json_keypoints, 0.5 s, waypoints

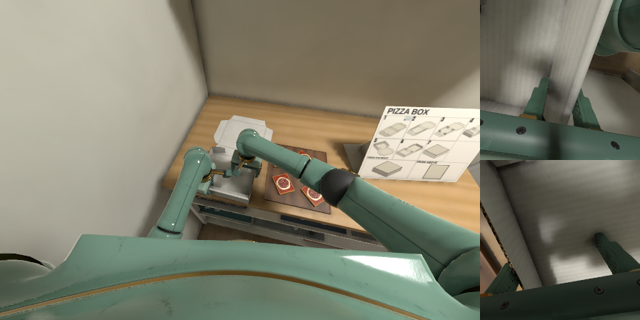R 442 -2 894, 1 2 -100, 20 98 3, 95. L 352 142 904, 2 -1 -100, -98 20 -2, 32. Base. Camera 95 4 1513, 55 3 -83, 5 -100 0
{"right": {"points": [440.7, -4.8, 1013.5, 431.0, -58.2, 892.1, 453.4, 54.2, 894.9]}, "left": {"points": [349.4, 143.8, 1023.8, 326.7, 147.5, 903.3, 377.1, 137.1, 904.5]}, "base": [0.0, 0.0, 0.000]}

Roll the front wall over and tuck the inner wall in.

{"right": {"points": [441.9, -4.6, 1007.1, 429.7, -60.2, 887.0, 453.0, 52.0, 887.3]}, "left": {"points": [350.6, 143.6, 1014.8, 328.6, 147.8, 894.3, 378.2, 137.6, 895.5]}, "base": [0.2, 0.0, 0.000]}
